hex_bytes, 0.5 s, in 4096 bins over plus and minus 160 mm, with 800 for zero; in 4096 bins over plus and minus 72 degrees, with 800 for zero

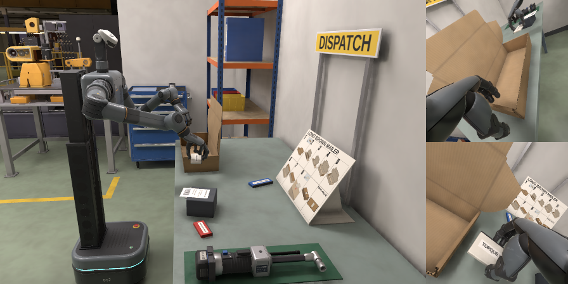R -75 549 1422, -1 100 6, 100 1 3, 51, tips 16 11 124, 26 78 125, 6 79 125, -13 42 56. L -203 524 1940, 0 100 0, -79 0 61, 57, tips 16 -10 124, 27 -84 125, 6 -84 125, -16 -84 121. Base. Camera 1522, 0 31 95, 100 -1 0

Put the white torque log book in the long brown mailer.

A517F276D7FC8017CA9EF800800800800800800800800800800800800800800800800800800667800800800800800800800800800800800800800800800
